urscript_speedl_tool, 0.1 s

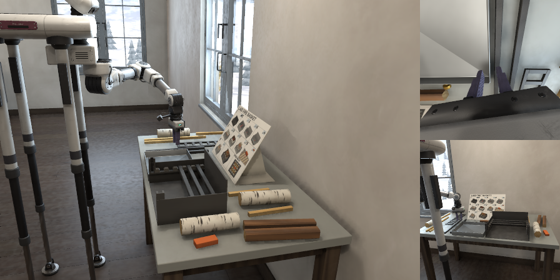R -167 581 1685, 0 100 0, -45 0 90, 28. Base. Camera 1424, 1 32 95, 100 -2 0

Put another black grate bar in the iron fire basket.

speedl(in_tool([-0.040, 0.193, 0.080, 0.01, 0.01, 0.49]), a=5)
rq_move(191)
set_base([0.000, 0.000, 0.00])
